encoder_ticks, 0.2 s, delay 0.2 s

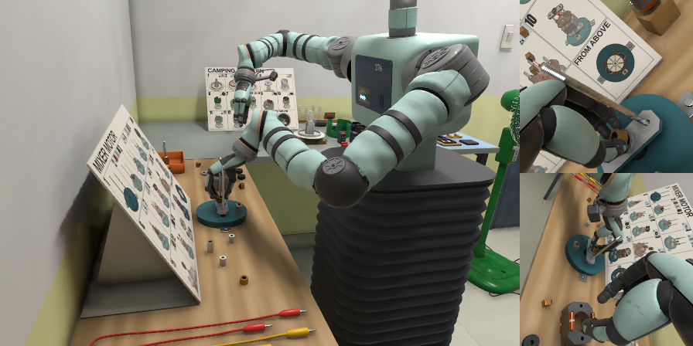R joints 63 87 -55 131 107 -55 12, 399 -190 187, 0 0 -100, 47 88 0, 12, tips 13 22 105, 13 56 106, 6 37 62. L joints 57 28 -60 106 57 -113 111, 489 30 56, 1 4 -100, -100 0 -1, 9, tips 13 -29 104, 21 -50 105, 5 -50 105. Torso joints 231. Base. Camera 591 884 452, -21 -91 -36, -98 21 4
2764,3039,1418,3544,3264,1426,2182,12,13,22,105,13,56,106,6,37,62,2696,2363,1371,3253,2692,758,3313,9,13,-29,104,21,-50,105,5,-50,105,231,0,0,2048

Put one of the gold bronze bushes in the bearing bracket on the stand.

2764,3039,1418,3544,3263,1426,2183,12,13,22,105,13,56,106,6,37,62,2703,2352,1370,3240,2713,734,3314,0,14,-38,102,19,-46,104,5,-47,104,231,0,0,2048
